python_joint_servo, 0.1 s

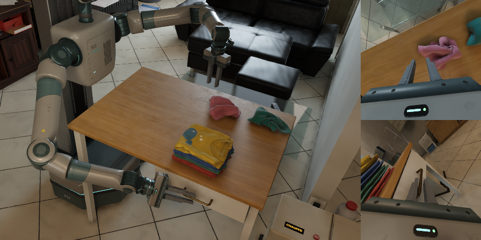R joints 44 53 -59 82 -103 5 -133, 811 -352 677, 86 41 -29, 0 -57 -82, 18. L joints 104 35 -94 90 -79 94 -49, 652 197 881, 0 0 -100, 97 -26 0, 36. Torso joints 510. Base. Camera 1074 -1150 1728, -31 72 -62, 89 45 7
right.servo_j([0.764, 0.930, -1.038, 1.438, -1.794, 0.085, -2.326])
right.gripper.move(0.018)
left.servo_j([1.812, 0.603, -1.637, 1.574, -1.378, 1.640, -0.859])
left.gripper.move(0.036)
torso.move(0.510)
base.move(0.000, 0.000, 0.000)

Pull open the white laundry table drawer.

right.servo_j([0.775, 0.932, -1.055, 1.435, -1.776, 0.078, -2.335])
right.gripper.move(0.000)
